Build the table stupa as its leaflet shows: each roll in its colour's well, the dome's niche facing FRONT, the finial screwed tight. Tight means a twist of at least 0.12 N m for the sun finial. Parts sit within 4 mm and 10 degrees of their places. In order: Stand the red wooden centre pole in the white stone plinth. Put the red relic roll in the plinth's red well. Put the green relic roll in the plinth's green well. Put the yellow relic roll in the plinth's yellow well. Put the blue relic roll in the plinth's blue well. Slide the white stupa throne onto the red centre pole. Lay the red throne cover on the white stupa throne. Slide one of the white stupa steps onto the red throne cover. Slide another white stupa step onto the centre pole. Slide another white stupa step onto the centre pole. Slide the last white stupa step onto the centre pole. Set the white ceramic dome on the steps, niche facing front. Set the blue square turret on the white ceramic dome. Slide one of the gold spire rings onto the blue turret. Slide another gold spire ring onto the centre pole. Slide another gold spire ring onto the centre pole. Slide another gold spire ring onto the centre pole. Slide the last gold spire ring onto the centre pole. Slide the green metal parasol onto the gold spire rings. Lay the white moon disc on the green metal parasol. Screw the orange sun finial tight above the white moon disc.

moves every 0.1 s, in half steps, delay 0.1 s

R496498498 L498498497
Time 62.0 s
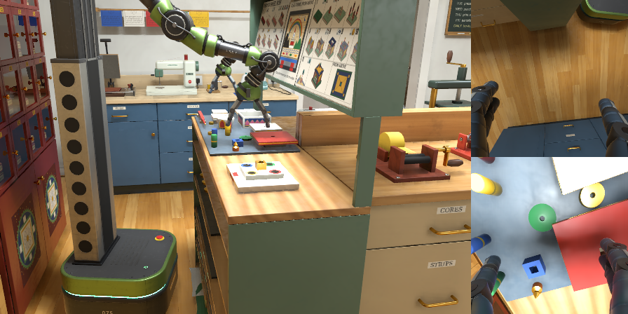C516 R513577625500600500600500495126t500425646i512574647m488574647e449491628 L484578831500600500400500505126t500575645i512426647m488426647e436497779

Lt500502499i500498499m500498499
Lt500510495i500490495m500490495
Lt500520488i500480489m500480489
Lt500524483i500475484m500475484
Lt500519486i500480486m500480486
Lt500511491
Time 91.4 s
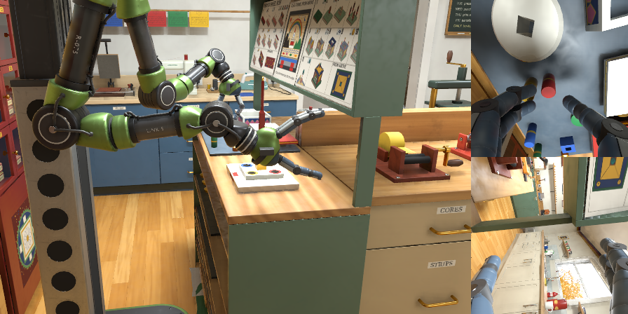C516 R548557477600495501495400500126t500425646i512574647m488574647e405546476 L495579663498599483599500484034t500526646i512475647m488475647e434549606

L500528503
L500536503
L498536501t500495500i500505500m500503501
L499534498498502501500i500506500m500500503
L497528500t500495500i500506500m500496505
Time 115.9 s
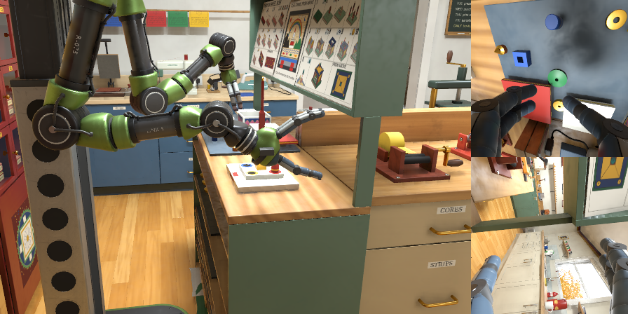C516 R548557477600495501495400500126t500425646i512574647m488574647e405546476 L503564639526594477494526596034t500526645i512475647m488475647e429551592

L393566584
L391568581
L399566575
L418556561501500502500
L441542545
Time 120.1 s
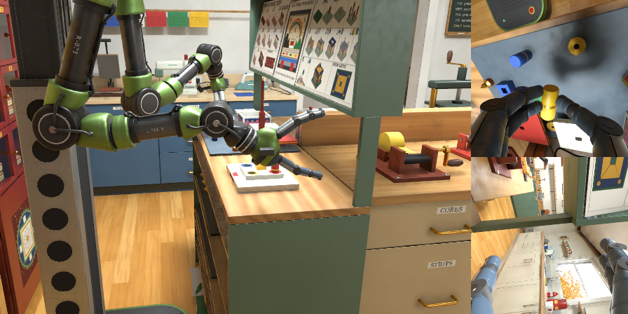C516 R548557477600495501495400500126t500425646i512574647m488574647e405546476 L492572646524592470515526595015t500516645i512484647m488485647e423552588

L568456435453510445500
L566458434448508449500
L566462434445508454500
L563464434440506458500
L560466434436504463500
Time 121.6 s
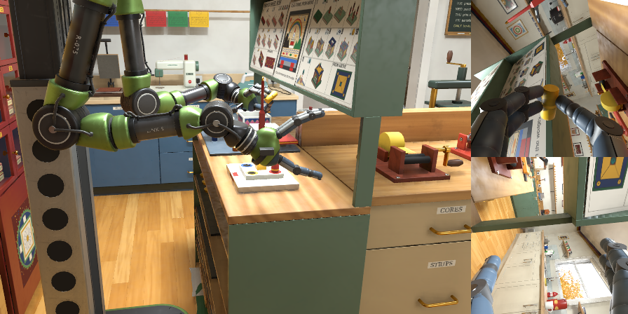C516 R548557477600495501495400500126t500425646i512574647m488574647e405546476 L529550599557477421550586511014t500516645i512484647m488485646e422552587

L499496407432500520500
L489500407433502524500
L481504409435502527500
L473510409436502532500
L467514412438502535500
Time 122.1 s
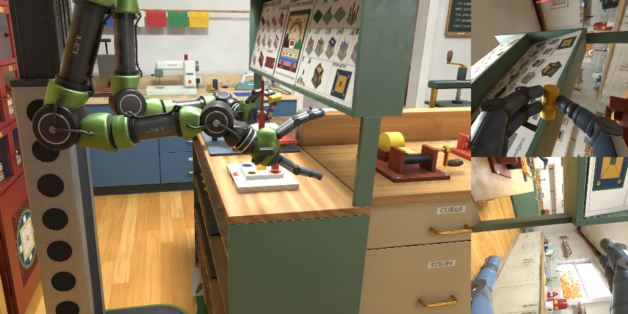C516 R548557477600495501495400500126t500425646i512574647m488574647e405546476 L530549580562451439536587466014t500516645i512484647m488485646e412552581

L464518417441502538500
L460520422442502539500
L456520426444502543500
L452518428446502544500
L451518429448504547500
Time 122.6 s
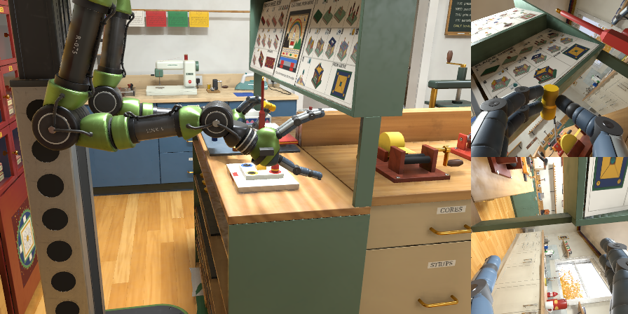C516 R548557477600495501495400500126t500425646i512574647m488574647e405546476 L523552563576449461513571431014t500516645i512485647m488485646e396549579

L451518429449504549500
L451520429453504551500
L451522429456502554500
L449526423457502556500
L450532415460502556500
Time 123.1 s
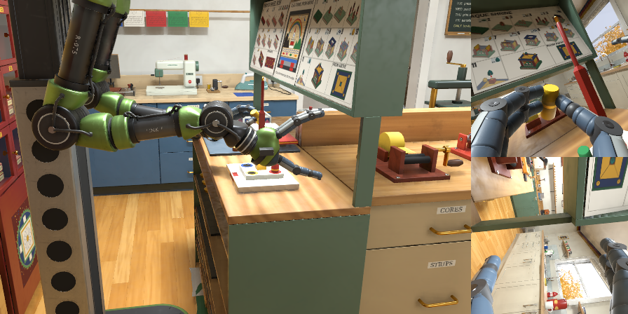C516 R548557477600495501495400500126t500425646i512574647m488574647e405546476 L513557549592469475490543410014t500516645i512485647m488485646e381544590

L457550407465502550500
L469568403473502541500
L492580410484502528500
L512580427
L527568449
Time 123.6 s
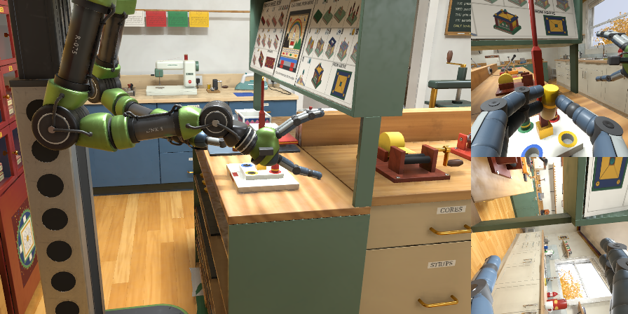C516 R548557477600495501495400500126t500425646i512574647m488574647e405546476 L505568530598496479480515403014t500516645i512485647m488485646e388544608

L530550470
L521530484
hold
hold
hold
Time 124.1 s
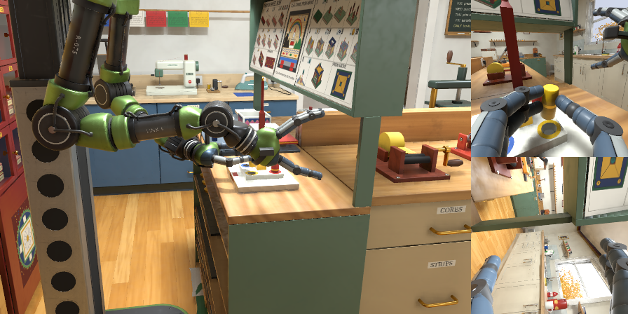C516 R548557477600495501495400500126t500425646i512574647m488574647e405546476 L510578523598498478479514403014t500516645i512485647m488485646e396547603

Li500514495
hold
L498502501
L498506501
L497512502
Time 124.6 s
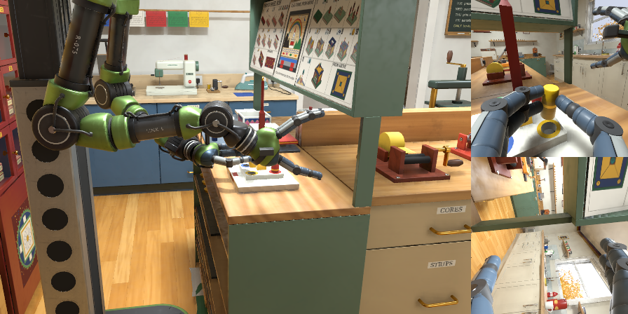C516 R548557477600495501495400500126t500425646i512574647m488574647e405546476 L510579523598498478479514403014t500516645i512485647m488485646e396547603

L497512502498500501500
L498514501
L498514501
L498514501
L498514501
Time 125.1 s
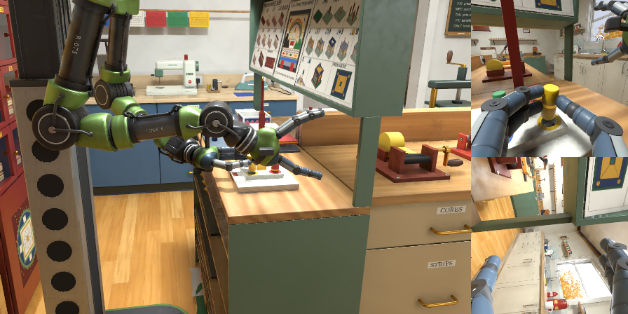C516 R548557477600495501495400500126t500425646i512574647m488574647e405546476 L510581524598498478478513403014t500516645i512485647m488485646e397548603

L498512501
L497510500
L496508498
L495504496498500501500
L495502496498500504500
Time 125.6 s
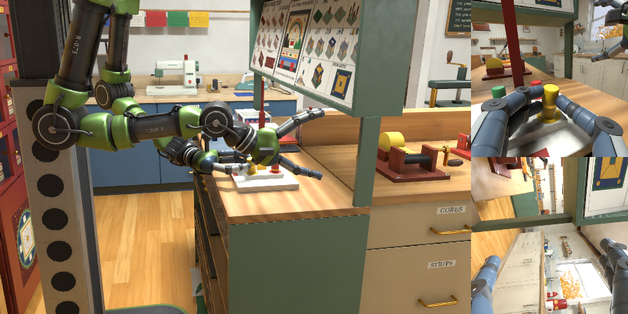C516 R548557477600495501495400500126t500425646i512574647m488574647e405546476 L510584524598498478479513403014t500516645i512485647m488485646e397548602

L499504498493500508500
L501506502490500510500
L504506502489500511500
L504504502490500513500
L502502503
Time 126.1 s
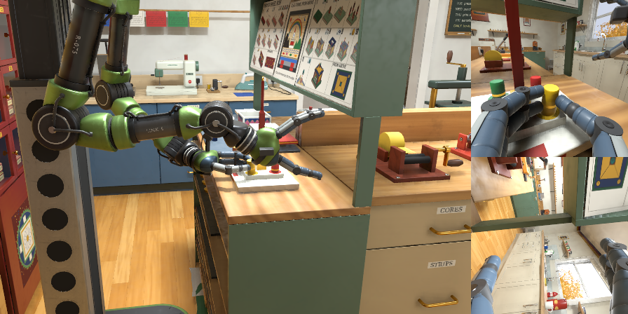C516 R548557477600495501495400500126t500425646i512574647m488574647e405546476 L509585524598503478478507403014t500516645i512485647m488485646e397548602

L501502502496500505500t500491497i500510496m500509497
Lt500497499i500504499m500503499
L500500500t500501500i500499500m500499500
Lt500502500i500498500m500497500
Lt500503500i500497500m500496500
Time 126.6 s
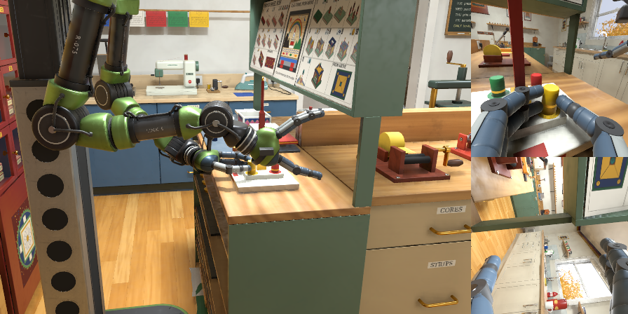C516 R548557477600495501495400500126t500425646i512574647m488574647e405546476 L510586524597506478478504403016t500518645i512484647m488484646e397548602

Lt500504500i500496500m500495500
Lt500509500i500490500m500490500
hold
hold
hold
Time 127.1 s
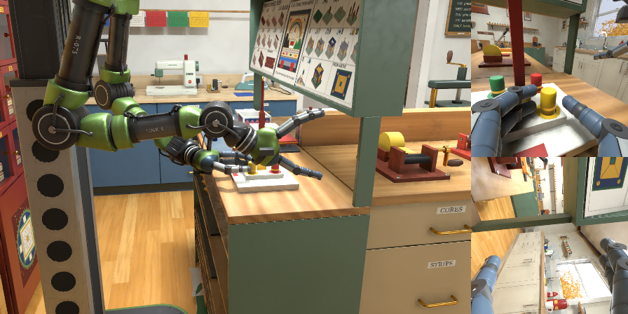C516 R548557477600495501495400500126t500425646i512574647m488574647e405546476 L510586524597506478478504403032t500525645i512476647m488476646e397548602

hold
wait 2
R500492500e500494500 L500492500e500494500
R500480500e500480500 L500480500e500480500
R500462500e500464500 L498462501e500464500
R497448500e500452500 L498448501e498452501
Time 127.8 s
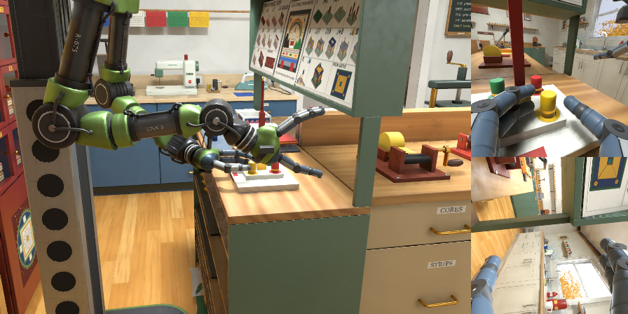C516 R548555477600495501495400500126t500425646i512574647m488574647e405545476 L510584524597506478478504403037t500528645i512473647m488473646e397547602

R497434500e500448500 L497434500e497446502
R497436500e500446500 L499436498e498446501
R500440500e500446500 L499440498e500446500
R500444500e500446500 L500444500t500501500e500446500
R500446500e500446500 L500444500e500446500
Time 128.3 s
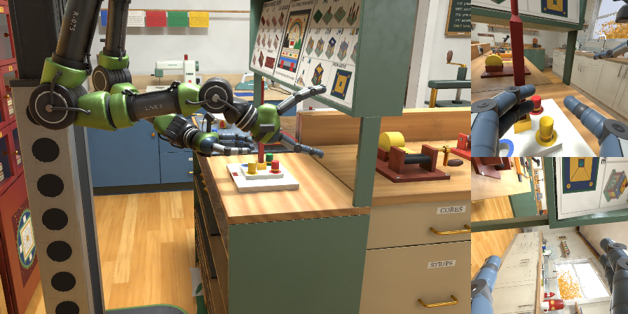C516 R548544477600495501495400500126t500425646i512574647m488574647e405534476 L510572524597506478478504403037t500528645i512473647m488473646e397536603

R500446500e500446500 L500446500e500446500
R498446501e500446500 L498446501e500446500
R498446501e500446500 L498446501e500446500
R497446500e500446500 L498446501e500446500
R499448498e500446500 L500448500e502446499
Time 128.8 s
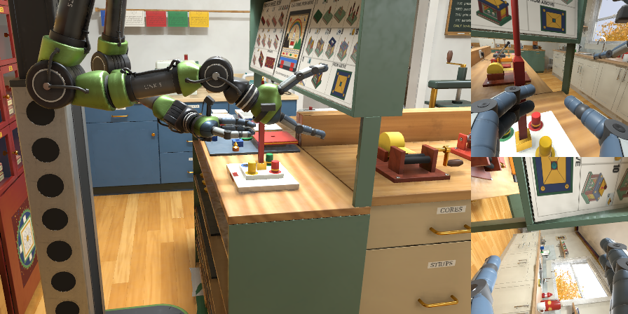C516 R548532477600495501495400500126t500425646i512574647m488574647e405523476 L510561524597506478478504403038t500528645i512473647m488473646e397525603

R499452498e500446500 L500452500e503446498
R500464500e500450500 L500462500e505452496
R498478501e500466500
hold
hold
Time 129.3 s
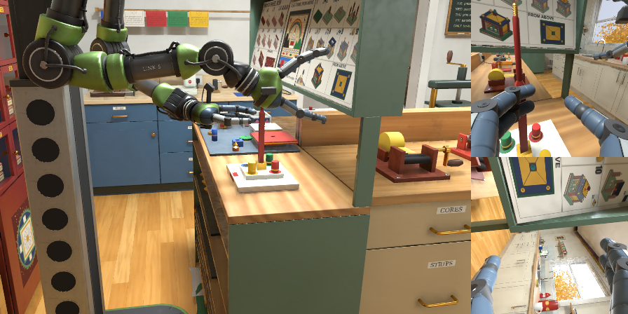C516 R548524477600495501495400500126t500425646i512574647m488574647e405512476 L510552524597506478478504403038t500528645i512473647m488473646e397514602

hold
L485492514m500499500
L476488531500500497500
L480498566507502487500
L493514593515506473500
L502526602526512462500
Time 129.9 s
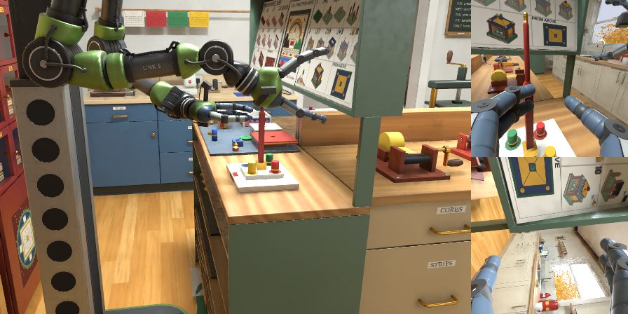C516 R548523477600495501495400500126t500425646i512574647m488574647e405512476 L508551528597504478478505403039t500528645i512473647m488472646e393513603

L506530594533514454500
L508528580539516450500m500501500
L509524571541518448500
L509520571545518450500
L508516572547520453500i500501499m500499500
